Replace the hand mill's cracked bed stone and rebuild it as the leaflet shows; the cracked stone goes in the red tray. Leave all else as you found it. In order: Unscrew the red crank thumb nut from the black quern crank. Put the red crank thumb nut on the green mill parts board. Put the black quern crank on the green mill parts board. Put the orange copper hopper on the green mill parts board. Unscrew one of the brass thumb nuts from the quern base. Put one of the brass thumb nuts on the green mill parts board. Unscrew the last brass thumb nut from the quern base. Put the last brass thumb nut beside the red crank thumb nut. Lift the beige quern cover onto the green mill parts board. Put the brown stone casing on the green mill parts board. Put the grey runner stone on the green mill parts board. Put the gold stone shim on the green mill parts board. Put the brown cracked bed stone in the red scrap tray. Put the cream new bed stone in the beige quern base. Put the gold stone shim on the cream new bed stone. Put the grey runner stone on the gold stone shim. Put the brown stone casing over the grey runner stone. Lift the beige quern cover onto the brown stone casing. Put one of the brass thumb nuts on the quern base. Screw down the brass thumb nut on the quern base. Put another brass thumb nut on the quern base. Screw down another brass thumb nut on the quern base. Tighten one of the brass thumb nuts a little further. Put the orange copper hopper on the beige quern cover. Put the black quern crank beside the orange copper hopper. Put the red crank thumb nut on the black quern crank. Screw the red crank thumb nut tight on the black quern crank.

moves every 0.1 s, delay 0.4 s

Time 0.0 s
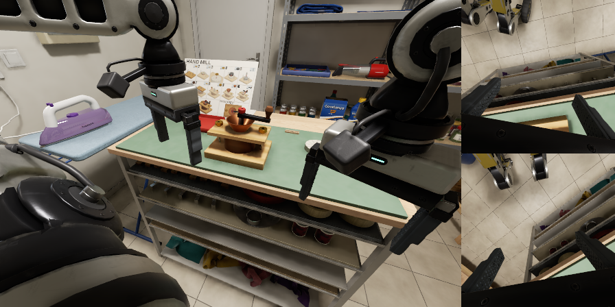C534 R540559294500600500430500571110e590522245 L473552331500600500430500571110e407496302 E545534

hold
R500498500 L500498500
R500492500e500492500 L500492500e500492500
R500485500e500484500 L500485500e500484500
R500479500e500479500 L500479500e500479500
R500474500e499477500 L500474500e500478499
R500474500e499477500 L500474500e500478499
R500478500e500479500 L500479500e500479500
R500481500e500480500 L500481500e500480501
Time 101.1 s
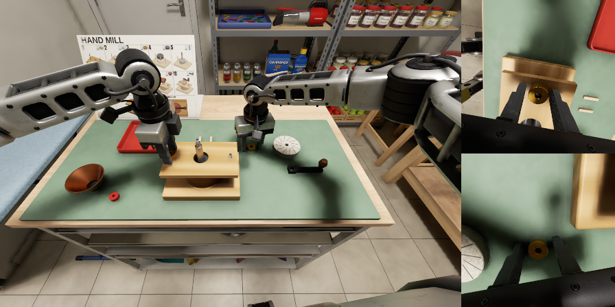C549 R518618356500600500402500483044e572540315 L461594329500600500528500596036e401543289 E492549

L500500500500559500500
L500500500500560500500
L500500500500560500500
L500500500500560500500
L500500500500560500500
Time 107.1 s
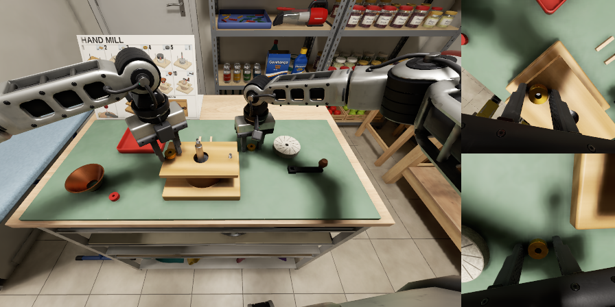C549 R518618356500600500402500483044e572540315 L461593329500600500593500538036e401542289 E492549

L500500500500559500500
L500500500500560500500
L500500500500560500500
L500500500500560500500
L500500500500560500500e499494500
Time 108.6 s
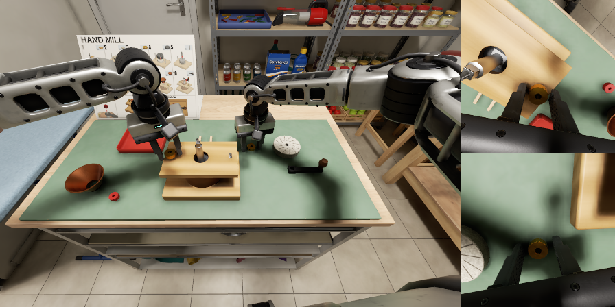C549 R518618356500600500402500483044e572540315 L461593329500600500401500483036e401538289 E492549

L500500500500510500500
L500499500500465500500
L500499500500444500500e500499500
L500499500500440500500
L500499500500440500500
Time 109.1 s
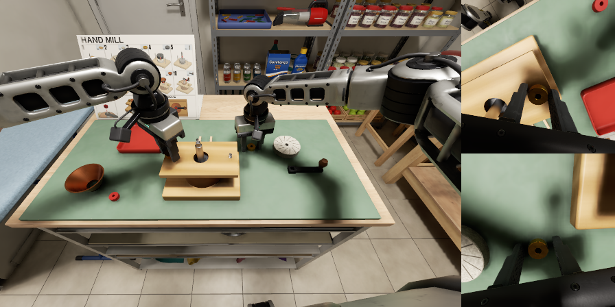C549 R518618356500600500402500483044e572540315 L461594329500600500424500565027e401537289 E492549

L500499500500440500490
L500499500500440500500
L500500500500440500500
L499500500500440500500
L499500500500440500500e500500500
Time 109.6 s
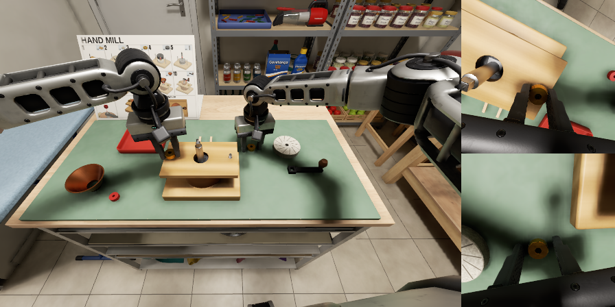C549 R518618356500600500402500483044e572540315 L461594329500600500405500468026e401538289 E492549

L499500500500440500500
L499500500500440500500
L499500500500440500500
L499500500500440500500
L499500500499440500500
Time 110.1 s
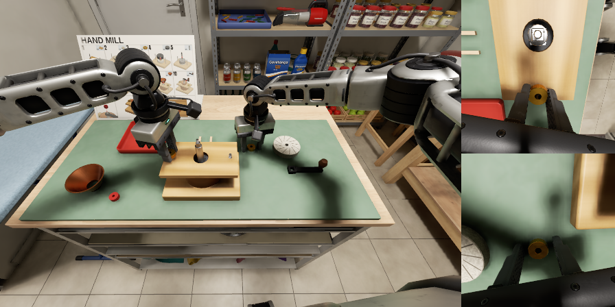C549 R518618356500600500402500483044e571540315 L461594329500600500488500401025e400539289 E492549

L499500500499440500500
L500500500500440500500e500500500
L500500500500440500500
L500500499500440500500
L500500499500440500500
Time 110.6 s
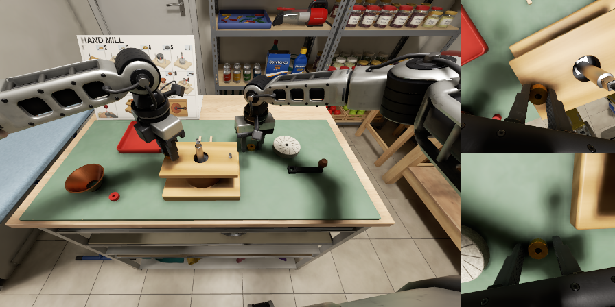C549 R518618356500600500402500483044e571540315 L461594329500600500590500455025e401541289 E492549

L500500500499441500500
L500500500500441500500
L500500500500440500500
L500500500500440500500e500501500
L500499500500440500500
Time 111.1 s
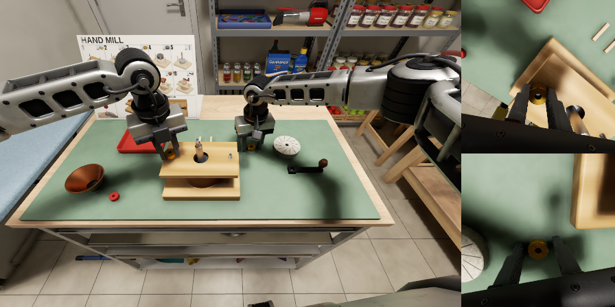C549 R518618356500600500402500483044e572540315 L461594329500600500579500561025e401542289 E492549

L500500500500444500500
L500500500500465500500
L500500500500487500500
hold
hold
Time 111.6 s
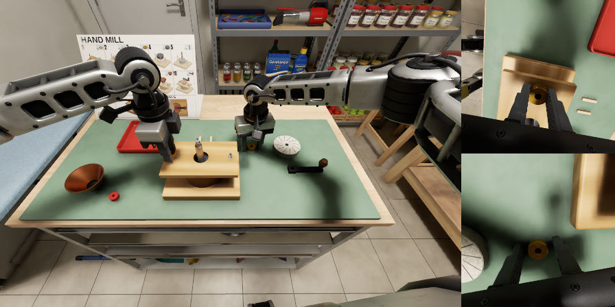C549 R518618356500600500402500483044e572539315 L461593329500600500482500598025e401543289 E492549

L500500500500524500515
L500500500500548500511
L500500500500557500500
L500499500500558500500
L500499500500558500500
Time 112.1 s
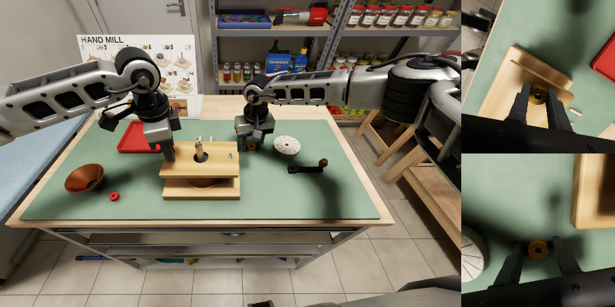C549 R518618356500600500402500483044e572539315 L461593329500600500484500599039e401543289 E492549

L500500500500558500500
L500501500500558500500
L500500500500557500500
L500500500500557500500
L500500500500558500500
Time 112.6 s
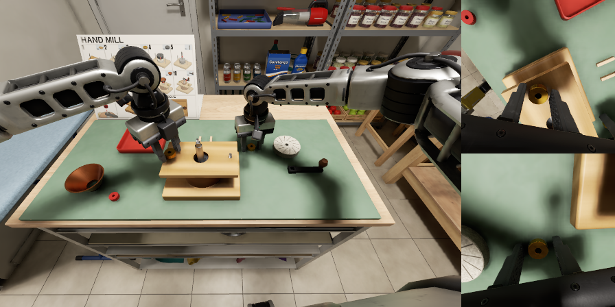C549 R518618356500600500402500483044e572540315 L461593329500600500579500561036e401542289 E492549

L500500500500558500500e499494500
L500500500500558500500
L500500500500558500500
L500500500500557500500
L500500500500557500500
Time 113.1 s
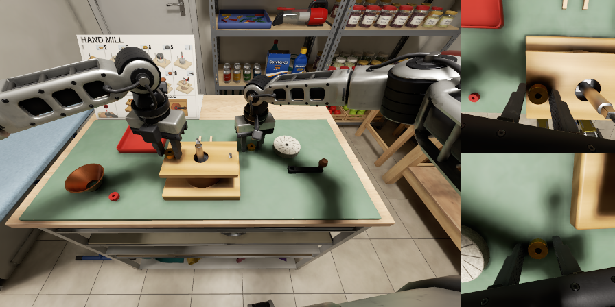C549 R518618356500600500402500483044e572540315 L461593329500600500591500459036e401540289 E492549

L500500500500558500500
L500500500500558500500
L500500500500557500500
L500500500499557500500
L500499500499558500500
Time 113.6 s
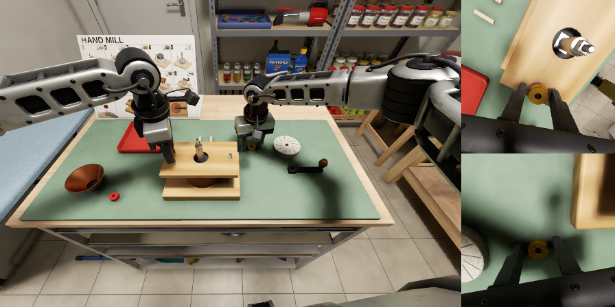C549 R518618356500600500402500483044e572540315 L461593329500600500506500400036e401539289 E492549

L500499500500558500500
L500500500500558500500
L500501500500558500500
L500500500500557500500
L500500500500557500500
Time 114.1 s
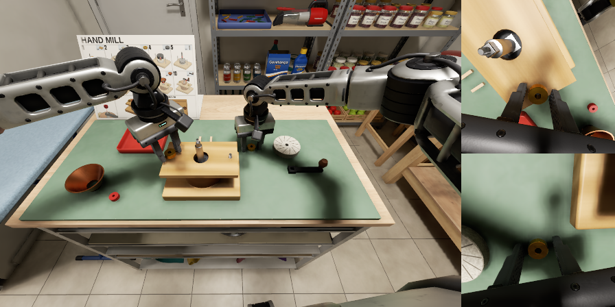C549 R518618356500600500402500483044e572540315 L461593329500600500415500447036e401538289 E492549

L500500500500550500484
L500500500500510500500e501496501
L500500500500467500500
L500500500500446500491
L500500500500442500500
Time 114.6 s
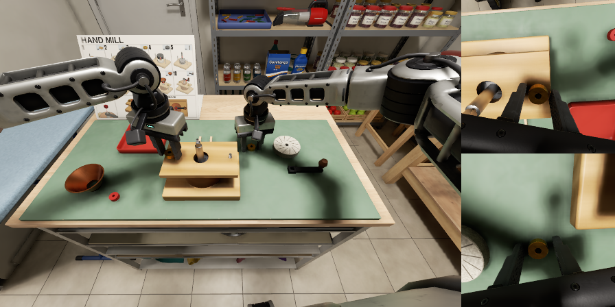C549 R518618356500600500402500483044e572540315 L461593329500600500411500546026e401538289 E492549

L500500500500442500500
L500500500500442500500
L500500500500442500500
L500500500500442500500
L500500500500443500500
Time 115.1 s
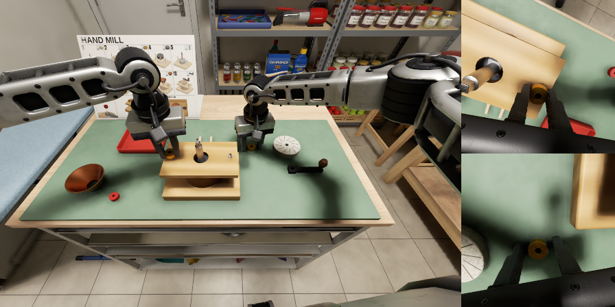C549 R518618356500600500402500483044e572540315 L461593329500600500407500462025e401538289 E492549

L500500500500443500500
L500500500500442500500e500500500
L500500500500442500500
L500500500500442500500
L500500500500442500500
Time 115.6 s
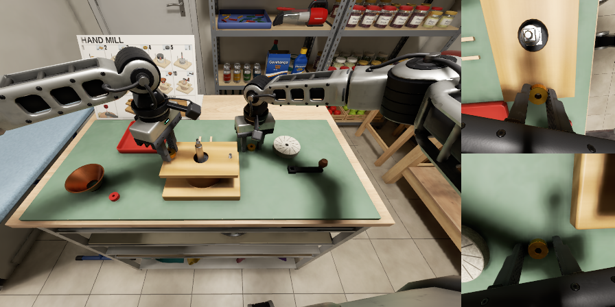C549 R518618356500600500402500483044e572540315 L461593329500600500489500401025e401539289 E492549

L500500500500442500500
L500500500500442500500
L500500500500443500500e501499501
L500500500500443500500
L499500500500442500500
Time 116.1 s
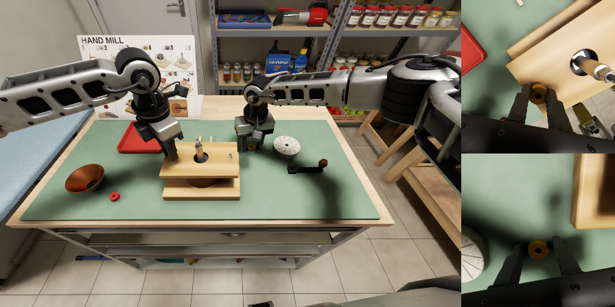C549 R518619356500600500402500483044e572540315 L461593329500600500583500444025e401541289 E492549

L499500500500442500500
L500500500500442500500
L500500500500442500500
L500500500500443500500
L500500500499443500500
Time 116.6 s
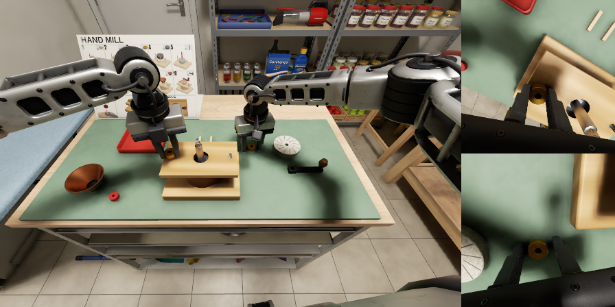C549 R518618356500600500402500483044e572540315 L461593329500600500588500547025e401541289 E492549

L500500500499442500500
L500499500500446500500
L500497500500466500500
L500496500500488500500
L500497500
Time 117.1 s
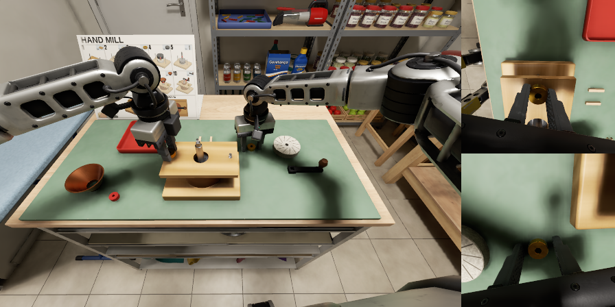C549 R518618356500600500402500483044e572540315 L461593329500600500500500600025e401543289 E492549

hold
hold
R500491500 L499493499500503500500
R500480500 L497486497500507500500
R499467498 L493487493500518500500
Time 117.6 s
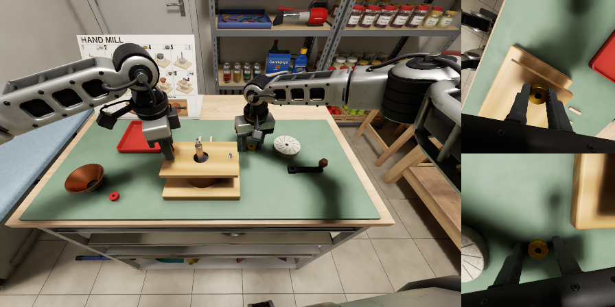C549 R518618356500600500402500483044e572540315 L461592329500600500470500596025e401543289 E492549

R499459494500501500500 L488493489500530500500
R497455489500503500500 L483499485500541500500e482495486
R494456481499504500460 L480503482500548500500e480495483
R491464470499505500460 L479507481500551500500
R488475461500507500460 L479510481500552500500
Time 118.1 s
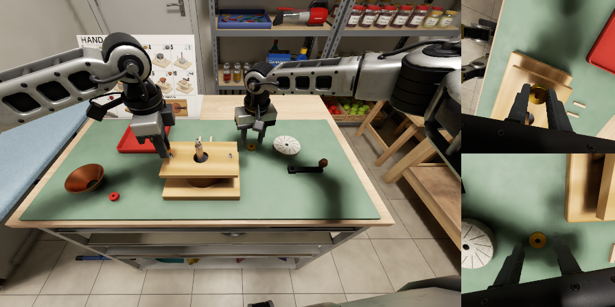C549 R517605355500600501401500483044e574533314 L458587326500600500497500600025e398541287 E492549

R488490458500508500489 L479513481500552500500
R488501460499507500500 L480515481500552500500
R490506469499505500500e499497500 L479519481500552500500
R494507479499504500500 L479523482500552500500
R497504489 L479528481500552500500
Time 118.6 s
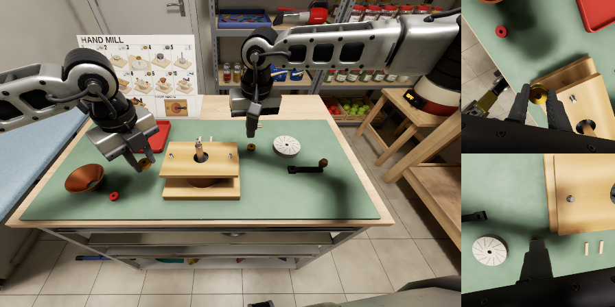C549 R512589339500600501400500494000e579524312 L446592317500600500579499561025e387541276 E492549

L481533482500549501500
L485536487500537501500
L491534492500524500500e497506491
L496526496500512500500
L499517499
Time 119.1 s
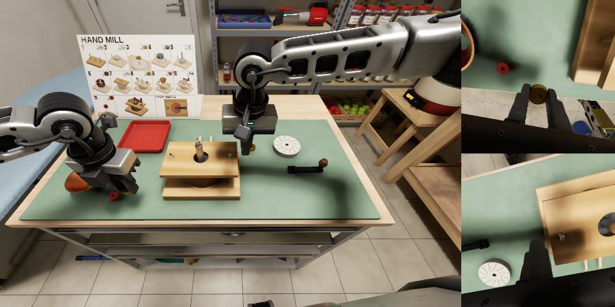C549 R509591329500600500400500500000e578523312 L435605306500600500596500471025e378544263 E492549

L500509500
hold
hold
L500501500500500500519
hold
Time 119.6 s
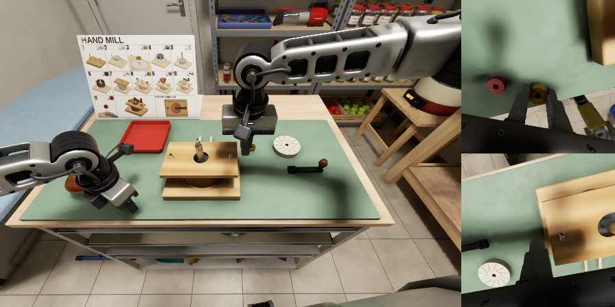C549 R509591329500600500400500500000e578523312 L433618304500600500587500450025e378547260 E492549

hold
hold
L500494500
L500485500
L501473502500506500500
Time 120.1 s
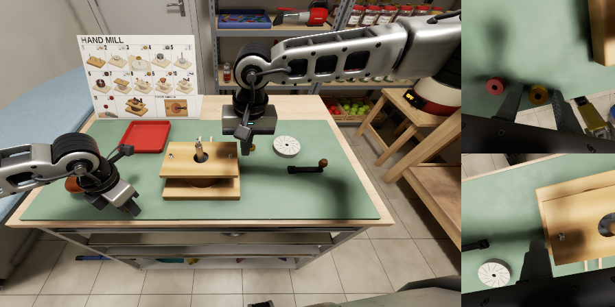C549 R509591329500600500400500500000e578523312 L433618304500600500587500450044e378548260 E492549

L504463505500515500500
L507460509500527500500
L510465514500540500500
L511473517499548500460
L512481517499551500460e510489520
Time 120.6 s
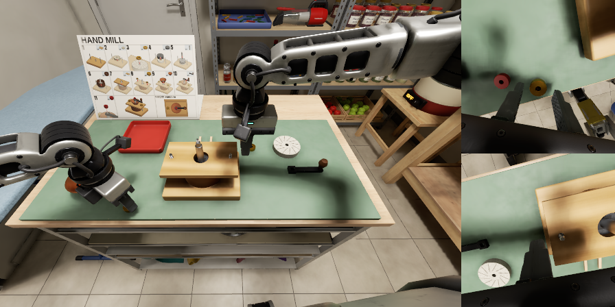C549 R509591329500600500400500500000e578523312 L433607305500600500581500441044e377544261 E492549

L513486518500552500460
R500500500 L513490518500553500490
L513493517500553500500
L513495517500552500500
L512497517500552499500
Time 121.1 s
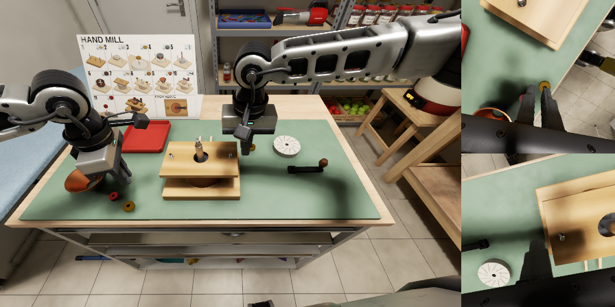C549 R509591329500600500400500500000e578523312 L439593314500600500508500400000e382538270 E492549

L512498517500553499500
L512499517500551500500
L512500516501548500500
L510501513501540500500e510496510
L506501510500529500500
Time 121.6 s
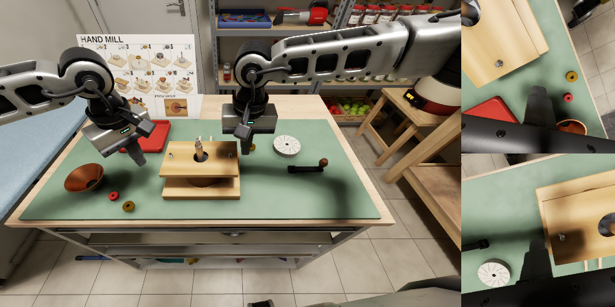C549 R509591329500600500400500500000e578523312 L446590323501600500421500439000e389537279 E492549

L504501506500518500500
hold
hold
hold
hold
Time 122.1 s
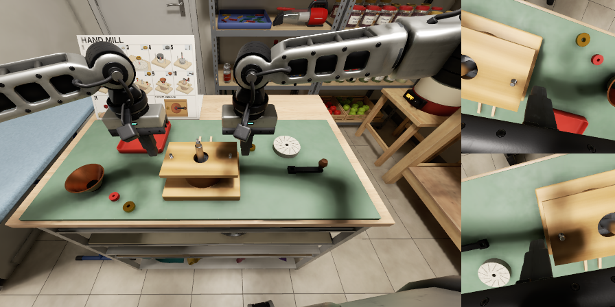C549 R509591329500600500400500500000e578523312 L451591329500600500400500499000e394537284 E492549

R499505500 L501504500
R498509499 L502509500
R497511499500501500500 L502512500500501500500
R497510500 L502511500
R498510500 L502509500
R498508500 L503508501
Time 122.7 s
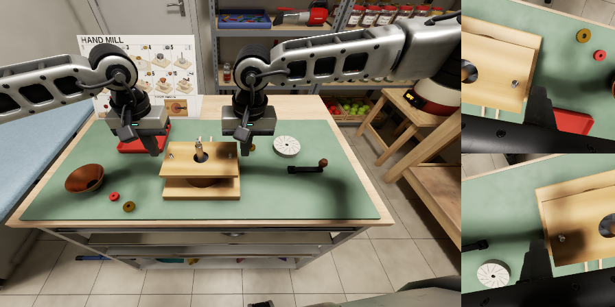C549 R509593329500600500400500500000e578524313 L452593329500600500400500500000e395537285 E492549

R496505500 L505505500
R494502500 L506502500
R493500500 L507500500
R493500500 L507500500
R493500500
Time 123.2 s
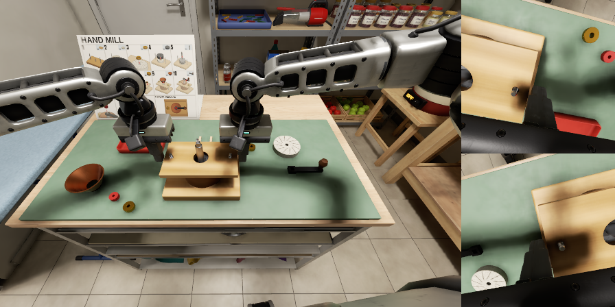C549 R507598329500600500400500501000e576527313 L453598329500600500400500501000e396540285 E492549

R493500500 L507500500
hold
hold
R493493500 L507494500
R493487500 L507487500
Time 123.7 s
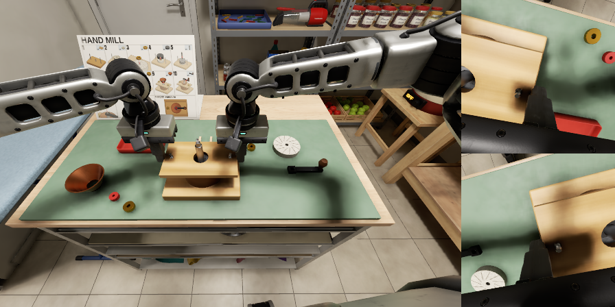C549 R506598329502600500400502501000e574527314 L454598329498600500400498500000e397540286 E492549

R493483499 L507483500
R493481499 L508481499
R493478500 L508479499
R493473500 L507474500
R493466499 L507467500
R493462501 L507462501
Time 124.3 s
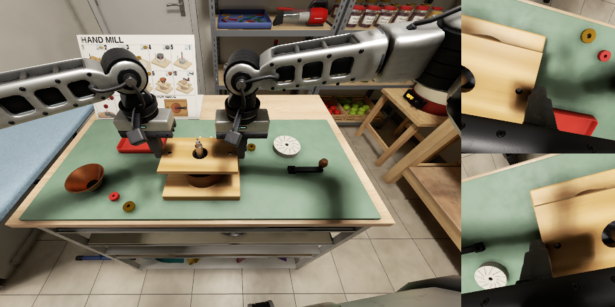C549 R506592329502600500400502501000e575524314 L454592329498600500400498500000e397537286 E492549

R493465511 L507465510
R493472522e493487499 L507473522
R492484535 L506485536
R491496544 L505497544
R491509546 L506510545
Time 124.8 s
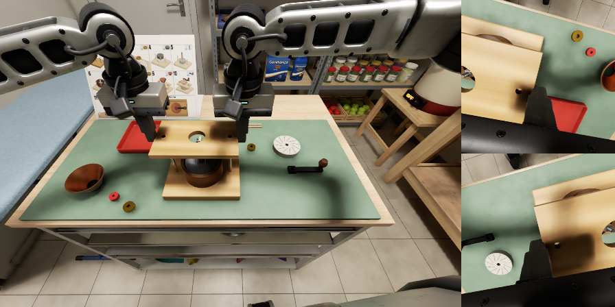C549 R506576331502600500400502501000e575517313 L454576331498600500400498500000e398530288 E492549

R492519543 L506520543
R492528536 L506528537
R492535531 L506535532
R492541525501499502500 L507541525501500498500
R492544519 L507544520
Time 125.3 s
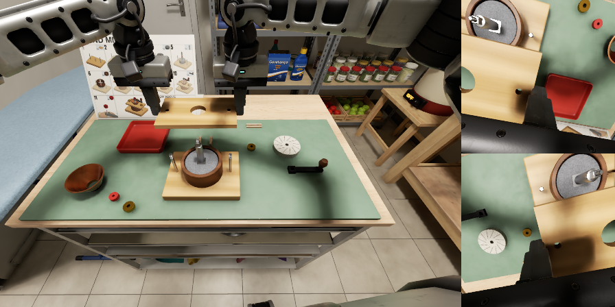C549 R506576350502600499400502502000e568518314 L453575350498600499400498500000e408528294 E492549

R492546513 L507546514
R493545509 L507546509
R493541504 L507542505
R493534502 L508535503
R493524500 L508525501
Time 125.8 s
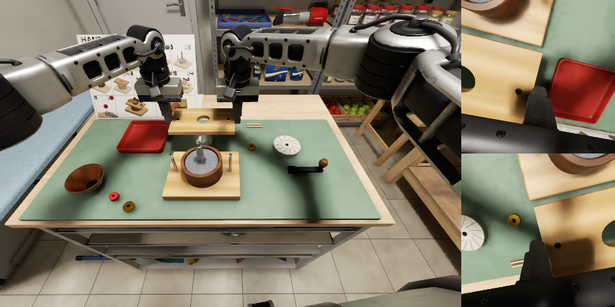C549 R505599365502600499400502501000e556533317 L452599365498600499400498499000e424539300 E492549

R493515499 L508516500
R493507499 L508507500
hold
hold
R496500499 L505500500
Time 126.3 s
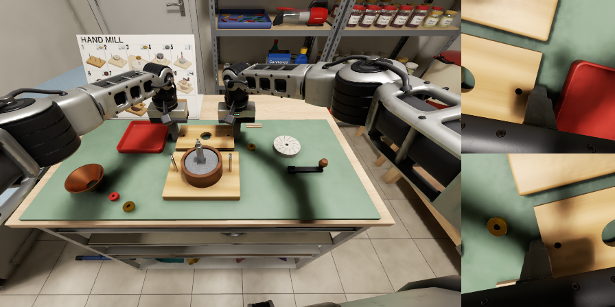C549 R505616367502600500400502501000e552542316 L452616367498600500400498499000e430548300 E492549

R499500499 L502500500
R502500499 L499500500
R505498499 L496499500
R505489500 L495491500
R502479499 L497482499500499500500
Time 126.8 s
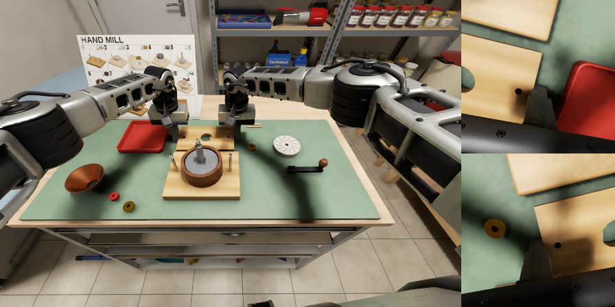C549 R505616367501600500400501501000e553542316 L452616367499600500400499500000e430548300 E492549

R497467493500503500500 L496477494498490500500
R494460485500507500526e513472501 L493477489496479499540
R492457476500511500500 L489480483493467498540
R489460468500515500500 L486483478491458497540
R486464463499518500500 L486486476491453495540
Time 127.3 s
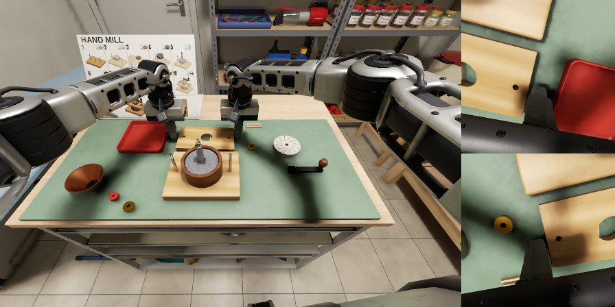C549 R506608365500600500400500502000e557537317 L451610366500600499400500494000e426545300 E492549

R485469459499520500500 L486487477492452493540
R484475455499522500500 L486489477493452492540
R483481453499523500500 L486491478494451491500
R482490452499523500500 L487491479496451490500
R482501453500523500500 L486491481498452490500
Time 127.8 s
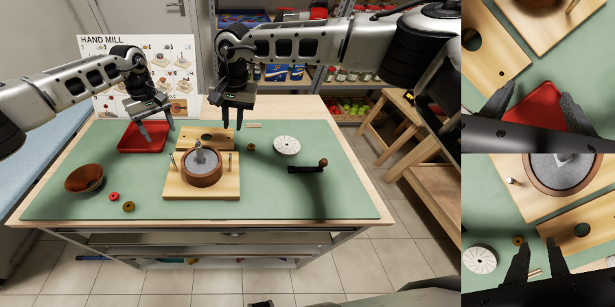C549 R500587348500600501405500531026e564523316 L444600355513599489432501426080e410543294 E492549

R486515462500519500500 L485492482500452490500e459499456
R490526473499513500500 L485493482501452490500
R494528485499507500500 L485493484503454491500
R498522494 L486493486504459492500
R500512498500501501500 L489495489504469494500
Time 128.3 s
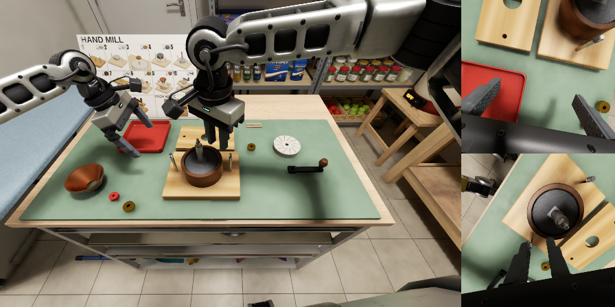C549 R491585324500600501425500566026e562518315 L436596344534594507517501401110e387544275 E492549

L493497492502479496500
L497499496501489498500
L499500499500496499500
hold
hold
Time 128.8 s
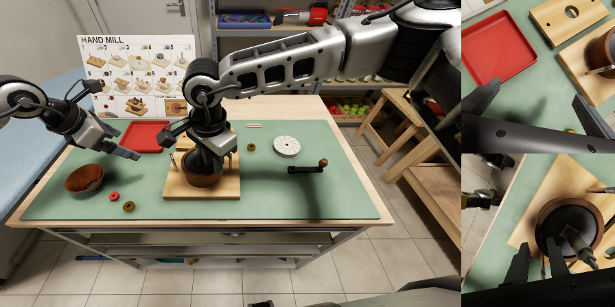C549 R489594320500600500430500571026e560523316 L429593337532588536574500433110e375543256 E492549

R499505500 L500500500
R499511500
R500513500
R500511500
R500507500
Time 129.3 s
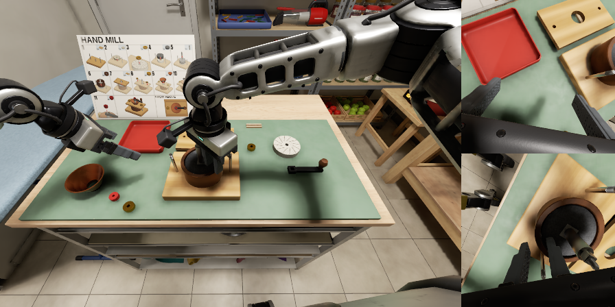C549 R489595320500600500429499571026e559523316 L429593337531587537577500436110e374543255 E492549

hold
hold
R500501500500500500474
hold
hold
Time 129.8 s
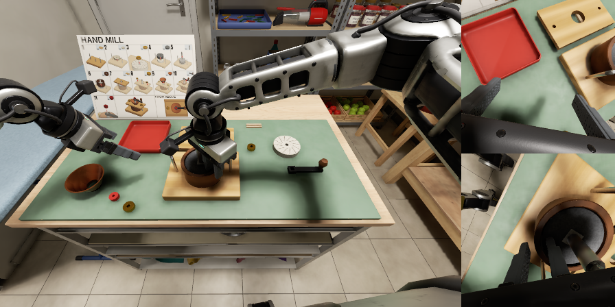C549 R489600320500600500429500571026e559526317 L429593337531587537577500436110e374543255 E492549

hold
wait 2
R500492500
R500484500
R500479500500500500500
R500479500e501486498
